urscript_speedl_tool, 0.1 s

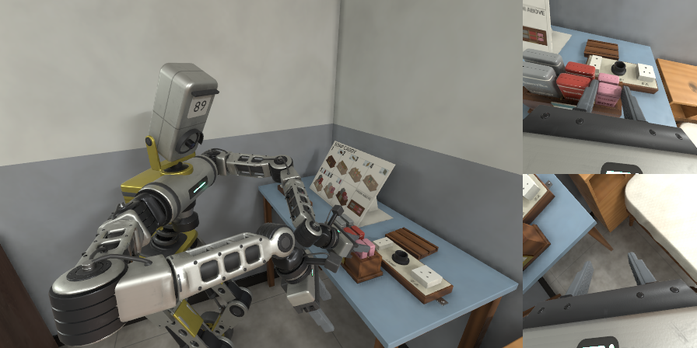R 115 477 373, 50 87 -5, -17 4 -98, 62. L 285 509 623, 85 45 29, 31 4 -95, 41. Base. Camera 628, -2 38 92, 100 5 0

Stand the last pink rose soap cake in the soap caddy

speedl(in_tool([0.000, 0.000, 0.000, 0.00, 0.00, 0.00]), a=5) # right
rq_move(111) # right
speedl(in_tool([-0.012, 0.002, 0.011, 0.00, 0.00, 0.00]), a=5) # left
rq_move(187) # left
set_base([0.000, 0.000, 0.00])
